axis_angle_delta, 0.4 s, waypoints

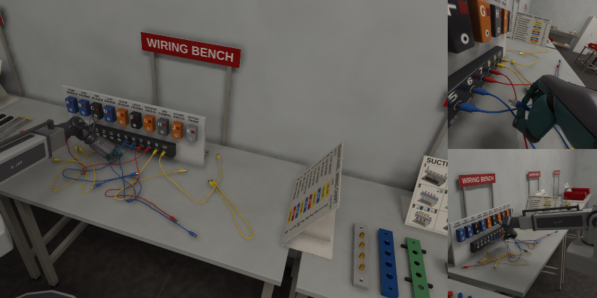R 681 62 70, 43 5 -90, 11 -99 0, 0, tips 18 36 104, 19 58 104, 7 33 70, -8 28 64, -17 31 57. Base. Camera -98 -1035 1047, 68 44 -58, 58 -82 6

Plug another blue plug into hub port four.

position: 2.8 7.4 -0.9; rotation: 0.04 -0.08 1.00 11.7; gripper: 0.0; thumb: 0.0 0.8 -0.5; index: 0.2 -0.9 -0.6; middle: 0.0 0.0 0.0; ring: 0.0 0.0 -0.1; little: 0.1 0.0 0.1
base: 0.0 0.0 0.0
